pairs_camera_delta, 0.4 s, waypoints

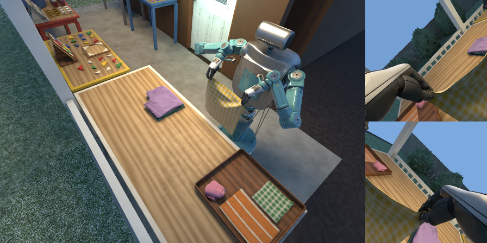R 194 -306 1329, -23 75 62, -66 35 -66, 0, tips 14 39 125, 23 49 125, 4 48 125. L 378 -115 1180, -27 71 65, 84 -17 52, 0, tips 14 -40 125, 21 -49 125, 4 -49 126. Base. Camera 1970, 4 -64 -77

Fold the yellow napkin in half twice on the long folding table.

R: position x=+1 y=+14 z=+19 rotation rx=+0.2 ry=+0.1 rz=-0.4 thumb thumb_x=+3 thumb_y=+18 thumb_z=-6 index index_x=-3 index_y=-11 index_z=-4 middle middle_x=+1 middle_y=-3 middle_z=-2 | L: position x=+1 y=+15 z=+19 rotation rx=+0.2 ry=+0.2 rz=-0.1 thumb thumb_x=+2 thumb_y=-18 thumb_z=-6 index index_x=-1 index_y=+11 index_z=-5 middle middle_x=+1 middle_y=+7 middle_z=-4 | base forward=+0 left=+0 turn_left=+0.0
